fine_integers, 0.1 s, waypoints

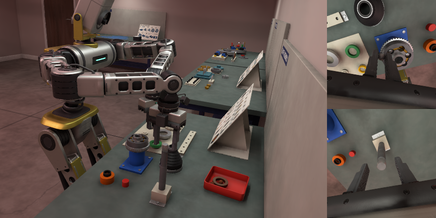R 518 -266 218, 0 0 -100, 98 -18 0, 56. L 394 -72 178, 0 0 -100, -50 -87 0, 16. Base. Camera 745 -1009 632, -29 89 -35, 94 33 7
51818,-26612,21759,-24082,-20175,-43,5587,39351,-7163,17778,-30322,8131,32,1555,0,0,0

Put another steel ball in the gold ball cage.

51823,-26609,21763,-24169,-20086,-36,5588,37845,-11578,17285,-30351,8132,-7,1264,3,-2,-2
